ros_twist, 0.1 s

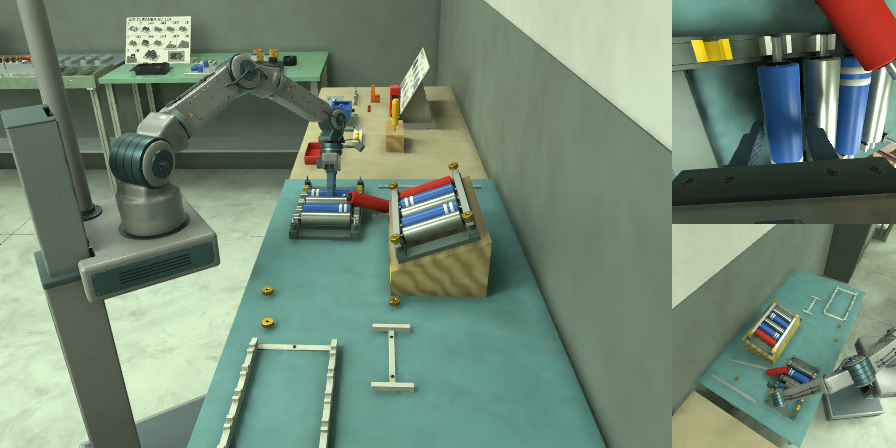R 619 131 890, -26 -35 -90, -52 -73 43, 47. Base. Camera -189 -1313 1637, 44 77 -46, 86 -51 -3

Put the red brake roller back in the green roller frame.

twist: {linear: {x: 0.000, y: 0.000, z: 0.000}, angular: {x: 0.00, y: 0.00, z: 0.00}}
gripper: {position: 0.047}
cmd_vel: {linear: {x: 0.000, y: 0.000}, angular: {z: 0.00}}
